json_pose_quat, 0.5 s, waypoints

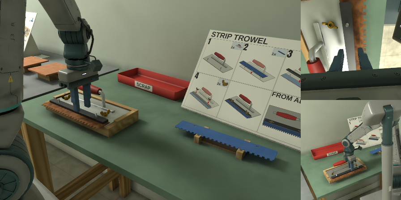R 369 191 64, -1 0 -100, -100 -9 1, 31. Base. Camera -32 -436 396, 69 60 -40, 66 -75 1
{"arm": {"position": [0.369, 0.191, 0.064], "rotation": [0.002, 0.738, -0.675, -0.002], "gripper": 0.031}, "base": [0.000, 0.000, 0.000]}

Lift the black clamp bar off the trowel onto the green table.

{"arm": {"position": [0.370, 0.190, 0.046], "rotation": [0.002, 0.738, -0.675, -0.001]}}
